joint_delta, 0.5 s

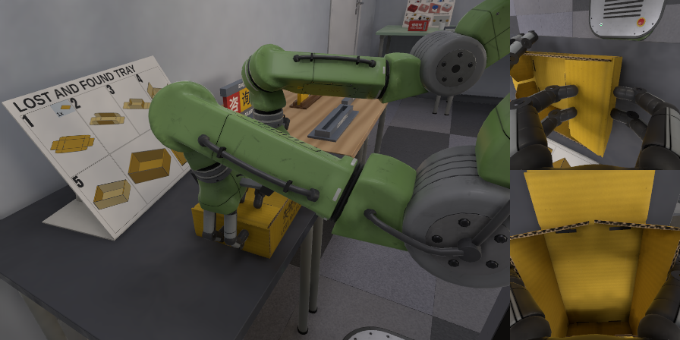R joints -22 -28 67 57 40 -117 -118, 413 -58 786, 0 1 -100, -100 0 0, 126, tips 18 -100 127, 18 101 129, -18 105 127, -18 -102 129. L joints 0 -21 36 92 155 134 50, 392 94 811, -2 -41 -91, -5 91 -40, 45, tips 18 31 130, 18 -30 131, -18 -34 132, -18 31 131. Torso joints 714. Base. Camera 146 481 1169, 43 -76 -49, -88 -46 -5

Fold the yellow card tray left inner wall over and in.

R496503488498487514497500t500494493i500498502m500492507r500503502 L330465497544318430646498t501498501i500500500m500504499r500499500 T499 B500500500
